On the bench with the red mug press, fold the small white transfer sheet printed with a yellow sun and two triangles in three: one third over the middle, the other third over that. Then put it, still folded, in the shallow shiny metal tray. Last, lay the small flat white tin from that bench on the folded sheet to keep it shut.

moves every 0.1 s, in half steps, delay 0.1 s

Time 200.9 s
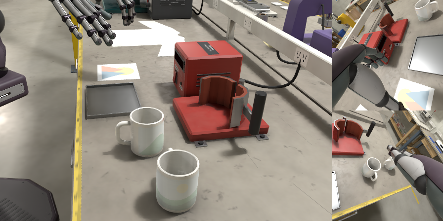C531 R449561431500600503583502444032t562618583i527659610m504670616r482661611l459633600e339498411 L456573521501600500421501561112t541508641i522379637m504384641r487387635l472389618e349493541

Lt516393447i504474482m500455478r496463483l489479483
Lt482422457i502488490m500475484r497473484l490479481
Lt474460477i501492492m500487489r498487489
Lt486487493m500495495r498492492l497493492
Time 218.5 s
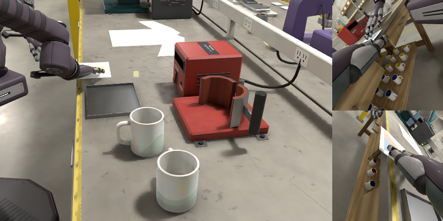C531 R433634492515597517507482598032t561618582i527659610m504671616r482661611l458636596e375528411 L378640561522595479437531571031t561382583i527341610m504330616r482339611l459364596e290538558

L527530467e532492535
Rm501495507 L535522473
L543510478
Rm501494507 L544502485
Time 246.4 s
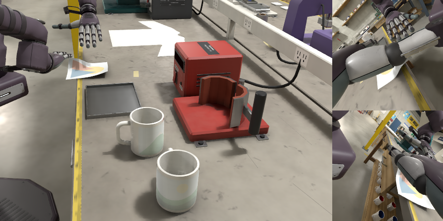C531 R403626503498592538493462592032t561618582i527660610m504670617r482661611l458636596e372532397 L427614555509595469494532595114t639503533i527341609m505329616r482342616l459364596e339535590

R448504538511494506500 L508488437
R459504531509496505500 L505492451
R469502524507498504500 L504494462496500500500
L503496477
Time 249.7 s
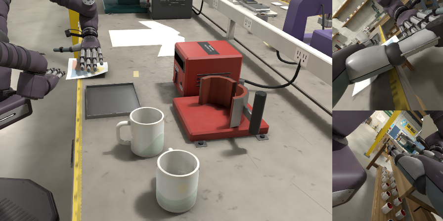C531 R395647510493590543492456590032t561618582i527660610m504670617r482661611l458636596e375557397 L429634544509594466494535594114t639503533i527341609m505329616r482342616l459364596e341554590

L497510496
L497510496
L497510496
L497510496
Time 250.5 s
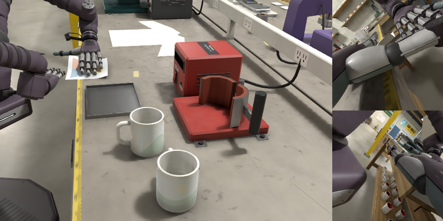C531 R395647509493590543492456590032t561618582i527660610m504670617r482661611l458636596e375557397 L429638544510593466494535594114t639503533i527341609m505329616r482341614l459364596e342556591

L499510502
L497508501
hold
L498498499500500500500
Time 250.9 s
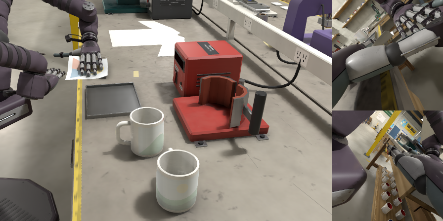C531 R395647510493590543492456590032t561618582i527660610m504670617r482661611l458636596e375557397 L429639544511593465495536593114t639503533i527340609m505328615r482339612l459364596e342557591

L498496499502500501500
hold
L498498499i500500501
hold
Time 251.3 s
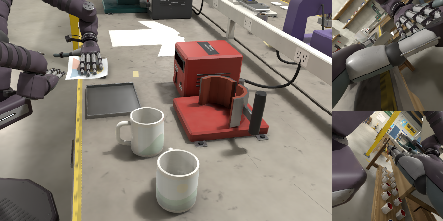C531 R395647510493590543492456590032t561618582i527660610m504670617r482661611l458636596e375557397 L429639544511593465495536593114t639503533i527340609m505329616r482340613l459364596e342557591

hold
R498502499 L498504499504500502500
R500506500500498500500 L498508499
R501514498500496500500
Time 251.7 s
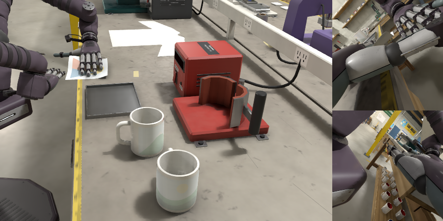C531 R395647510493590543492456590032t561618582i527660610m504670617r482661611l458636596e375557397 L429639544510593465495536593114t639503533i527340610m505328615r482339612l459364596e342557591

R504518497502492501500
R512518495502486501500
R519516494502480501500 L498504499
R528512494500478500500
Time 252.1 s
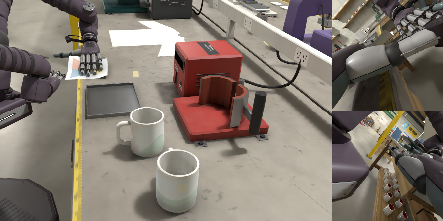C531 R396650509491590543488456589032t561618582i527660610m504670617r482661611l458636596e376559398 L429639544510593464495536593114t639503533i527339609m505327614r482339612l459364596e342558591

R531508496500480500500
R532502499500486500500
R533498502
R527490505
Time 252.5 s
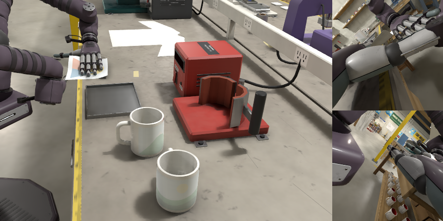C531 R400651508487590542479456587032t561618582i527660610m504670617r482661611l458636596e379562401 L429639544510593464495536593114t639503533i527339609m505327614r482339611l459364596e342558591

R520482504
R512474502
R509468500
R507464499
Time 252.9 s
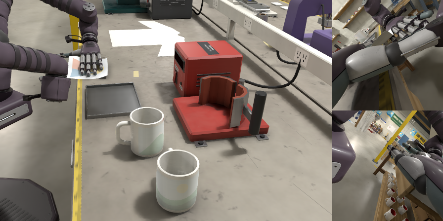C531 R404648509486590542479456587032t561618582i527660610m504670617r482661611l458636596e379561403 L429639544510593464495537593114t639503533i527339609m505327614r482339611l459364596e342558591

R506462501
R504462500
R505464503
R508464502
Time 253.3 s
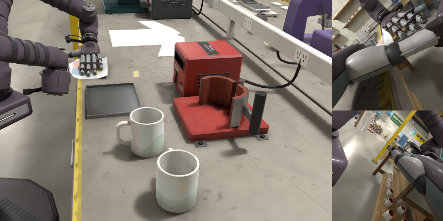C531 R405643509486590542479456587032t561618582i527660610m504670617r482661611l458636596e378559403 L429639544510593464495537593114t639503533i527339609m505327614r482339611l459364596e342558591

R512466504
R518470505
R522474505
R524480506
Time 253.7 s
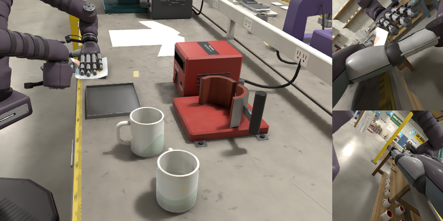C531 R407638510486590542479456587032t561618582i527660610m504670617r482661611l459636596e377556404 L429639544510593464495537593114t639503533i526339609m505327614r482339611l459364596e342558591

R524486506
R522490505
R519494503
Rl496500498
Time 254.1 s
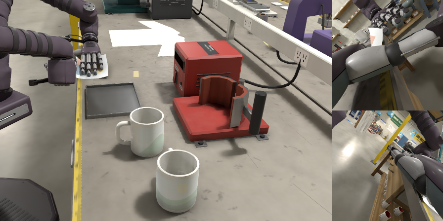C531 R411636511487589543478455587032t561618582i527660610m504670617r482661611l460636597e378557405 L429639544510593464494537593114t639503533i526339609m504327614r482339612l459364596e342558592

Rl498500499
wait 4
L498500499
L498494499
L498488499
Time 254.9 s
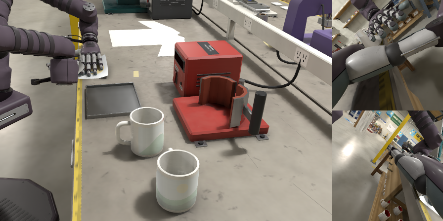C531 R411636511486590542478456587032t561618582i527660610m504670617r482661611l458636596e378557406 L429639544510593464494537593114t639503533i526339609m504327614r482339612l459364596e342558591

L500482500
L504478500
Rl500500501 L511476501
L519474503
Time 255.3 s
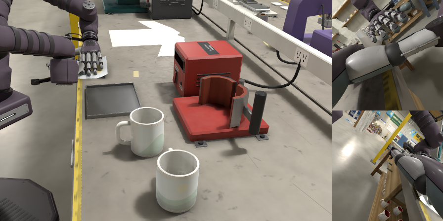C531 R411636511487589543478455587032t561618582i527660610m504670617r482661611l458636595e378557406 L429637544510593466494535594114t639503533i527341610m504329616r482342615l459364596e342555590

L522476505
L527478505
L527482505
L529484506
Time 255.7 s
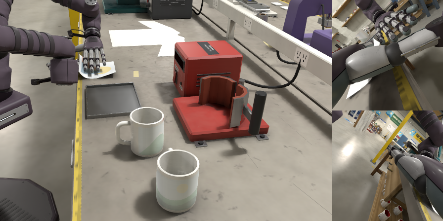C531 R411636511486590542479456587032t561618582i527660610m504670617r482661611l458637596e378557406 L432634545510594466494534594114t639503533i527340610m504329616r482342615l459364596e344555590

L528488508
L528490508
L492500498
hold
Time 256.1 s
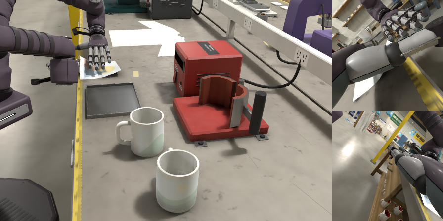C531 R411636511486590542479456587032t561618582i527660610m504670617r482661611l458637596e378557406 L437632546510594466495534594114t639503533i527340610m504329616r482342615l459364596e347555591

hold
hold
hold
L504496497
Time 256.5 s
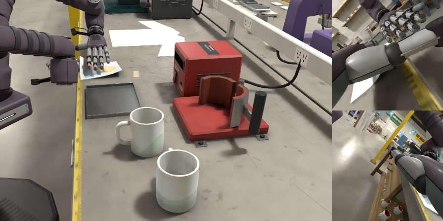C531 R411636511486590542479456587032t561618582i527660610m504670617r482661611l458637596e378557406 L435633545510594466494534594114t639503533i527340610m504329616r482342615l459364596e346555591

L508494497498500499500
L516492499
L521492502496500498500
L527494505
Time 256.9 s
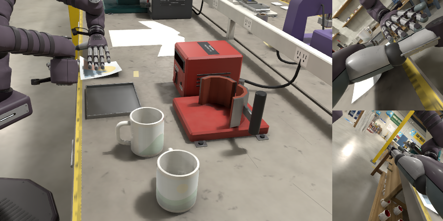C531 R411636511486590542479456587032t561618582i527660610m504670617r482661611l458637596e378557406 L437632545510593466495535594114t639503533i527340610m504329616r482342615l459364596e347556591

L530496507
L529500506
L522500505
hold
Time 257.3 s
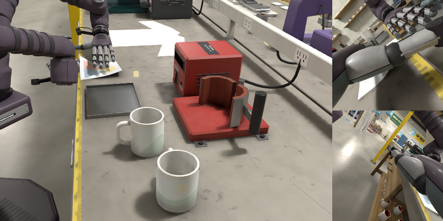C531 R411636511486590542479456587032t561618582i527660610m504670617r482661611l458637596e378557406 L441632546510593464495536593114t639503533i527340610m504329616r482342615l459364596e351557592

L506500501
hold
hold
hold
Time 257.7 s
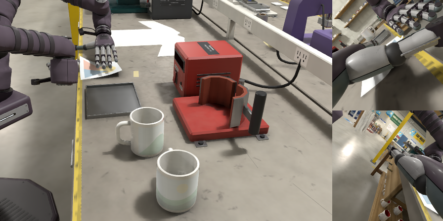C531 R411636511486590542479456587032t561618582i527660610m504670617r482661611l458637596e378557406 L443632546510593465495536593114t639503533i527340610m504329616r482342615l459364596e352558593

hold
R492498498 L497498501
R486498497500502500500 L498498504502498501500
R479498498 L499498506502496501500
R471498499500504500500 L499496511502494501500
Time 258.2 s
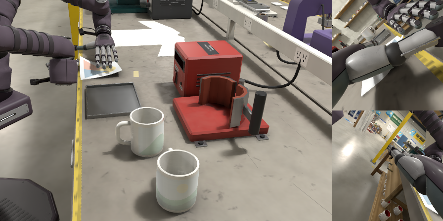C531 R410636511486590542479456587032t561618582i527660610m504670617r482661611l458637596e378556405 L443632547510593465494536593114t639503533i527340610m504329616r482342615l459364596e352557592

R462500500500506500500 L500496513502494501500
R452502502500506500500 L501498516501492503500
R447502502500508500500 L501498519503492504500
R447504502500508500500 L501498519503490504500
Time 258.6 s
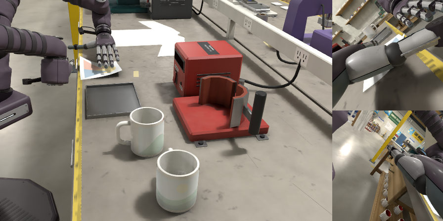C531 R404636511488590543482456588032t561618582i527660610m504670617r482661611l458637596e375554403 L443632549511593466490535593114t639503533i527340610m504329616r482342615l459364596e351557592

R450508501500508500500 L502498522503492504500
R452516502500506500500 L502498522504492502500
R458526503501506498500 L505500521502494501500
R465534506 L506504519
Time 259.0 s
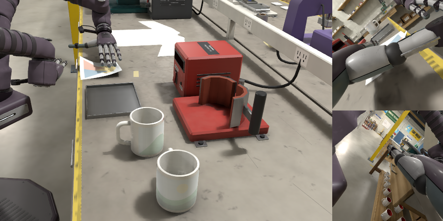C531 R397638512489590543485456588032t561618582i527660610m504670617r482661611l458637596e374553400 L444632553510594468486533593114t639503533i527340610m504329616r482342615l459364596e351556592

R476542508 L506510514
R485544508 L504514509
R493544505 L504516505
R496538503 L504514502
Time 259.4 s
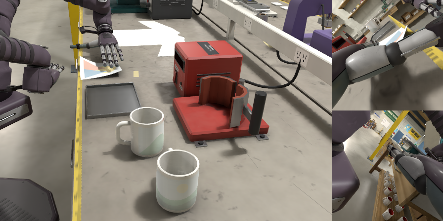C531 R394645513490590544486455588032t561618582i527660610m504670617r482661611l458637596e376557400 L445634555511594468485533593114t639503533i527340610m504329616r482342615l459364596e352557592

R498532499500500500500 L502512501
R499524497 L499508502
hold
L498502499
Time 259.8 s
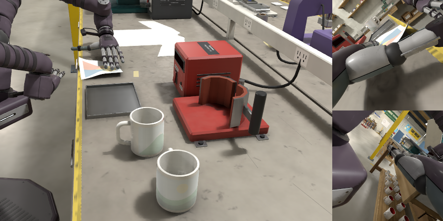C531 R394649513490589543486455588032t561618582i527660610m504670617r482661611l458637596e378561400 L445636555511594468485533593114t639503533i527340610m504329616r482342615l459364596e353558593

R498502499 L498500499
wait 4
L498500499
L498502499
L498506499
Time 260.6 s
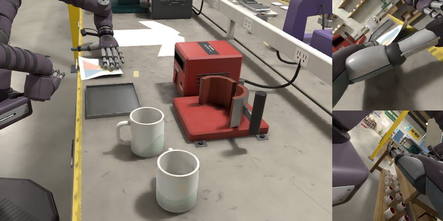C531 R394650513490590543486456588032t561618582i527660610m504670617r482661611l458637596e378561400 L445636555511594468485533593114t639503533i527340610m504329616r482342615l459364596e353559593

L498508499
L498510499
L498510499
L498512499
